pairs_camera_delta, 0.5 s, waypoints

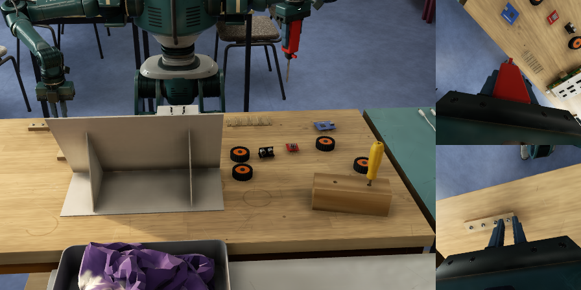R -513 -90 1645, 0 84 54, 100 -3 5, 18. L 233 -336 1611, 0 84 54, -79 33 -52, 42. Base. Camera 844, 0 -84 -54

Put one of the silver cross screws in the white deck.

R: position x=-1 y=+11 z=+3 rotation rx=-0.4 ry=+0.0 rz=-0.1 | L: position x=+0 y=-1 z=+0 grip=-10 | base forward=+0 left=+0 turn_left=+0.0
